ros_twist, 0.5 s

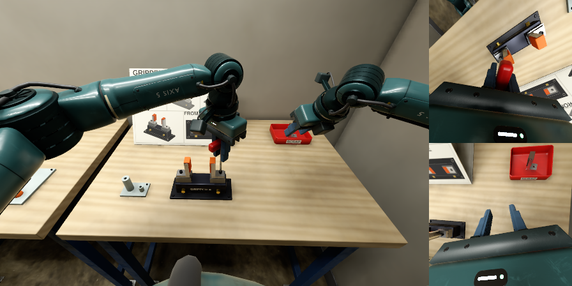R 504 -306 170, 53 6 -85, 9 -100 -1, 38. L 450 -72 155, 0 0 -100, 81 58 0, 17. Base. Head -8 39. Camera 114 -11 469, 77 -10 -63, -13 -99 0

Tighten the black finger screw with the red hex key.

right_twist: {linear: {x: 0.000, y: 0.000, z: 0.000}, angular: {x: 0.00, y: 0.00, z: 0.00}}
right_gripper: {position: 0.038}
left_twist: {linear: {x: 0.000, y: -0.002, z: 0.017}, angular: {x: 0.00, y: -0.01, z: 1.11}}
left_gripper: {position: 0.000}
cmd_vel: {linear: {x: 0.000, y: 0.000}, angular: {z: 0.000}}
head: {pan: 0.00, tilt: 0.00}
